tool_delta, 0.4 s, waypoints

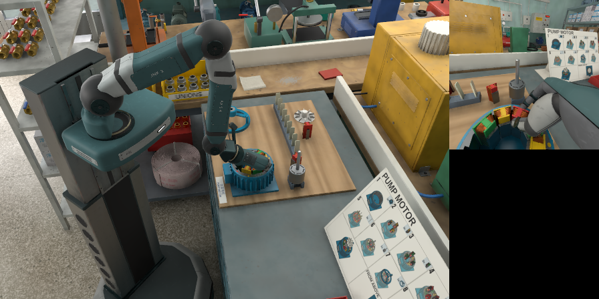R 100 1004 998, 29 81 51, 85 2 -52, 9, tips 16 28 124, 16 60 125, 7 45 63. Base. Camera 1113, -2 68 73, 100 4 0

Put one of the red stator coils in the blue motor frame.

R500500500500500500510t499495500i499509500m500499504
